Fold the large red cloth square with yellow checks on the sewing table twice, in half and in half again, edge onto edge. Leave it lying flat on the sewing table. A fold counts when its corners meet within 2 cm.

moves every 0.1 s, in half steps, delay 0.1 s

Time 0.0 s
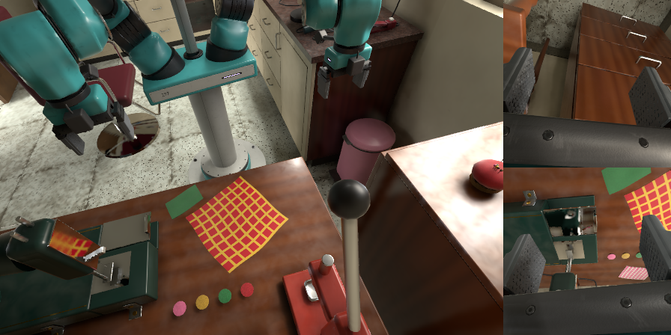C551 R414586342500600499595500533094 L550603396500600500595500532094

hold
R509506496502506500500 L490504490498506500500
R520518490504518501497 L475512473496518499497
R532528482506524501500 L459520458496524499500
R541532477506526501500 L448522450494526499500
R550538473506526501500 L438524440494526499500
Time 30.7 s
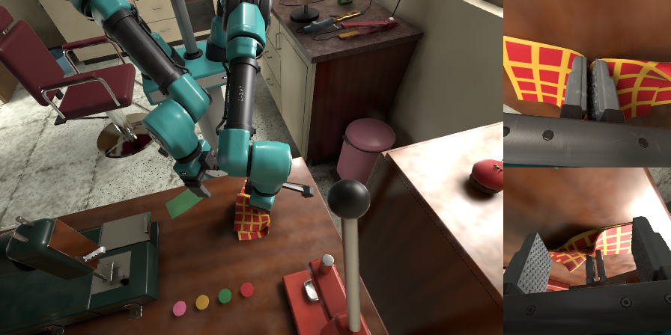C551 R459632345525597492529500596079 L492647335484599505471500404013

L500506500
L500506500500500502511
L500508500
L500508502500500500512
L498510502
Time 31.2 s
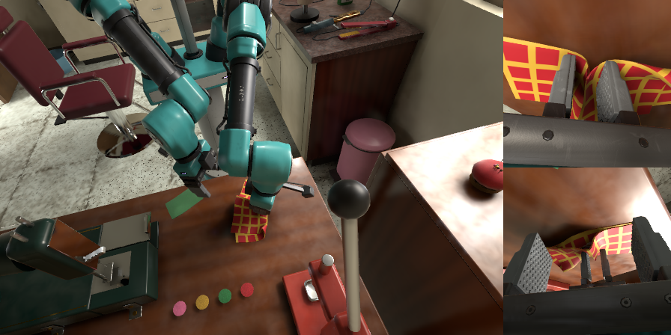C551 R459632345525597492529500596079 L492647334484599504471499404033

L498510502502500500512
L498508502
L500508502500500502513
L500506502
L500506502502500500513
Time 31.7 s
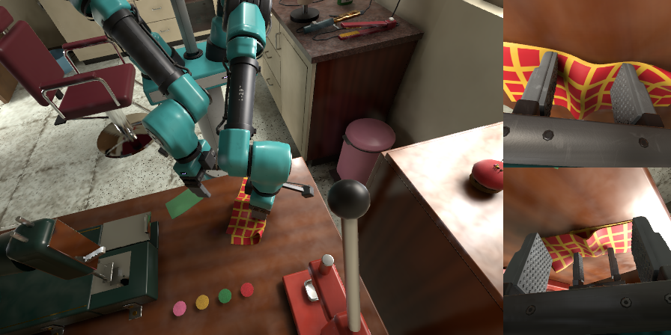C551 R459632345525597492529500596079 L492647334483599504471499404056

L498508502
L498508500500500500513
L498506500
L500506502
hold
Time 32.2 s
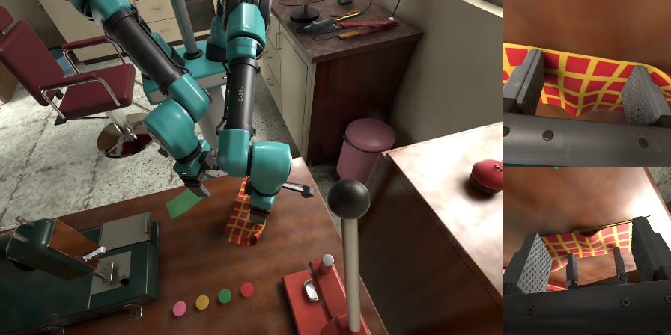C551 R459632345525597492529500596079 L492647334484599504471500404077

hold
L502506502502500500495
L504506501502500500490
L506506499
L508506500
L511506498
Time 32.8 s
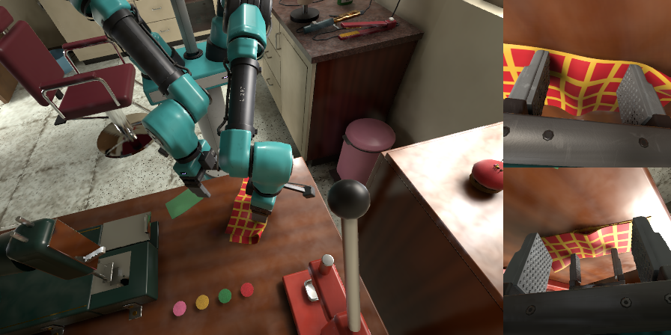C551 R459632345525597492529500596079 L494647334484599505471500404067

L511506498500500500495
L511506498
L511506498502500500497
L513506498
L513506498500500500496
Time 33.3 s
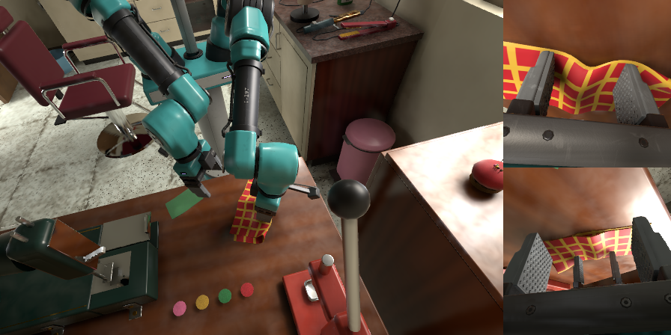C551 R459632345525597492529500596079 L496647333484599505471500404059

L513506498
L513506498502500500497
L511506498
L508506500
hold
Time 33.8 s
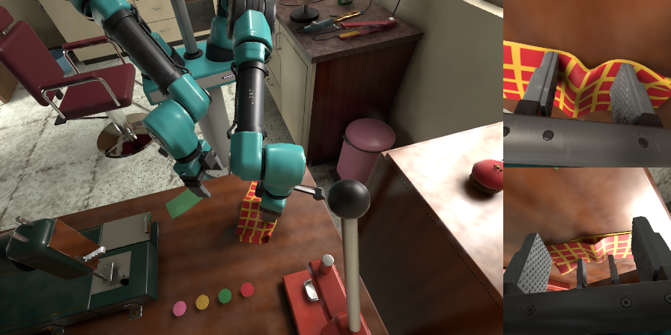C551 R459632345525597492529500596079 L499647332484599505471500404052

hold
L502506500
hold
R502502498500500498495
R519508495498502491500 L500506500501500504500
R536514491495502483497 L500506500502500509500
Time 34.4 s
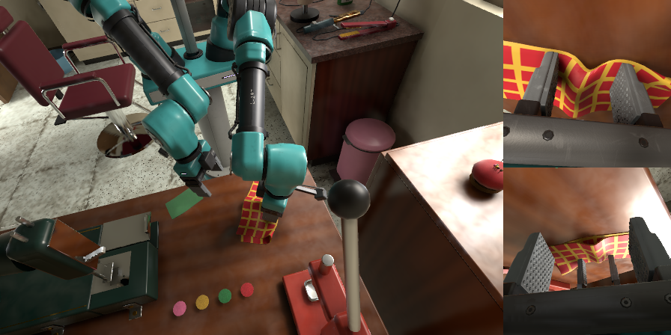C551 R461632345528596492530500596074 L500647332483598505471500404052

R550520485494500479500 L500504502504500509500
R556526482492500478496 L500504502504500509500
R556526484492500478500 L500506502502500511500
R551524487494500479496 L500506502502500509500
R543522490497500485500 L500506502503500507500
